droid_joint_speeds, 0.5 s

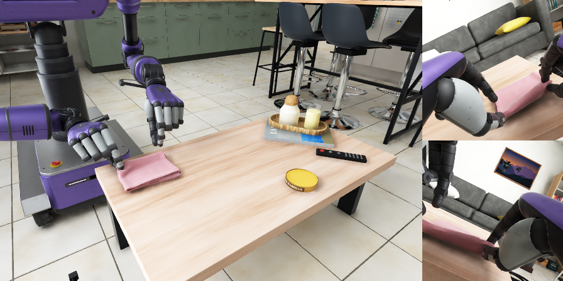R joints 38 18 -97 100 -64 -82 109, 582 70 40, 70 23 -67, 69 -1 72, 0, tips 27 69 216, 28 99 218, 12 78 109, -18 75 98, -39 73 89. L joints -20 7 -5 132 10 -34 7, 547 243 78, 39 -25 -89, -91 1 -40, 14, tips 26 -53 217, 28 -110 219, 10 -77 130, -17 -70 116, -37 -68 104. Torso joints 190. Camera 1440 -99 584, -73 49 -48, 55 83 0

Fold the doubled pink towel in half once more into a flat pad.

[0.00, 0.00, 0.00, 0.00, 0.00, 0.00, 0.00, 1.00, 0.000, 0.000, 0.000, 0.000, 0.000, 0.000, 0.000, 0.000, 0.000, 0.000, 0.000, 0.000, 0.000, 0.000, 0.000, 0.64, 0.22, -0.04, -0.06, 0.28, -0.94, -0.12, 0.91, 0.000, 0.000, 0.000, 0.003, 0.001, 0.000, -0.003, 0.000, 0.001, 0.000, 0.000, 0.000, 0.000, 0.000, 0.000, -0.001]
